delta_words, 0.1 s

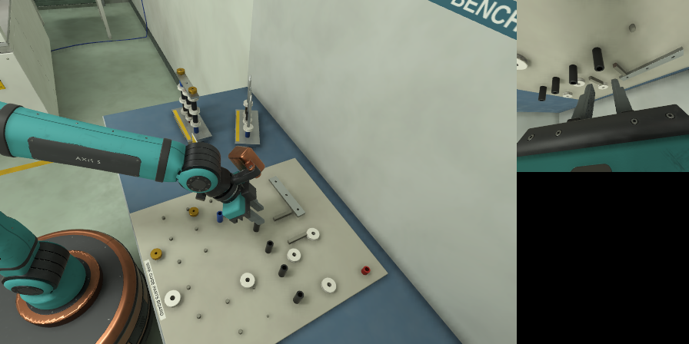R 61 610 385, 62 78 3, -5 0 100, 30. Base. Camera 701, 7 75 65, 100 -10 0

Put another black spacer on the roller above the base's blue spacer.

R left 1 down 22 B500500500
